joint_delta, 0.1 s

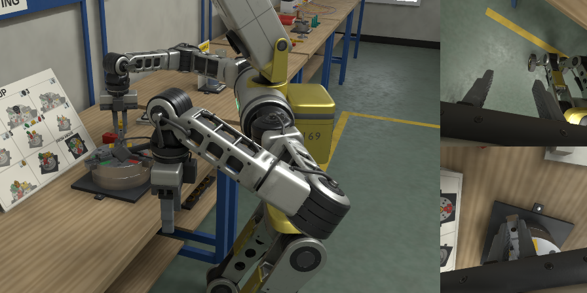R joints 88 50 -81 101 -90 98 -46, 453 -228 114, 0 -1 -100, -99 -12 0, 14. L joints 85 99 -54 122 108 -115 19, 260 420 222, 0 0 -100, -13 -99 0, 62. Torso joints 394. Base. Camera 210 1190 725, -4 -90 -43, -100 4 2

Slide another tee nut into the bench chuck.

R499482500505500500523486 L500501500500500500500500 B500500500
